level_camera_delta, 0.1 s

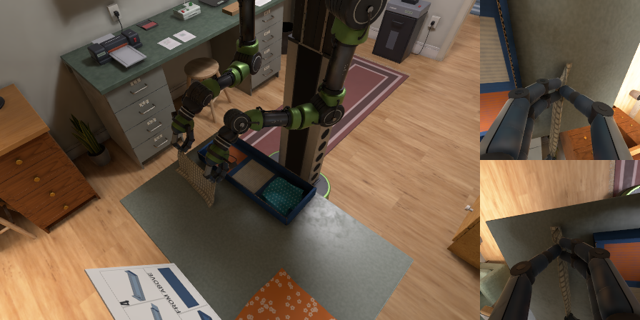R -288 841 779, -20 96 -17, 74 27 62, 0, tips 0 -6 146, 12 7 147, -12 5 147. L -147 842 620, -20 96 -19, -71 -27 -65, 0, tips 0 8 144, 12 -6 145, -12 -4 147. Base. Camera 950, -5 77 64, 100 7 0

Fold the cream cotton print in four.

R507482507507500492500t500509496i500494498m500493497 L507481506507500493500t500496498i500501500m500506498 B500500500
